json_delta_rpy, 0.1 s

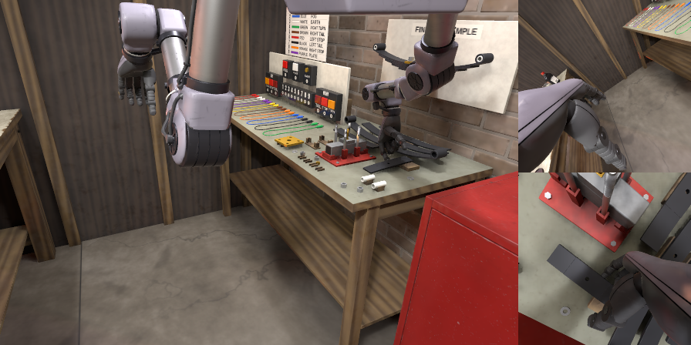R 321 -501 905, -81 8 -59, 58 -5 -81, 47, tips 15 4 125, 24 88 126, 5 44 74, -11 40 66, -27 37 59. L 440 298 1143, 0 0 -100, -100 0 0, 96, tips 15 12 123, 26 -105 124, 5 -106 125, -16 -106 122, -40 -102 103. Base. Camera -473 443 1353, 81 -41 -41, -45 -89 -1

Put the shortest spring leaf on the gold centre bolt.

{"right": {"position": {"x": -1.0, "y": -0.1, "z": 3.0}}}
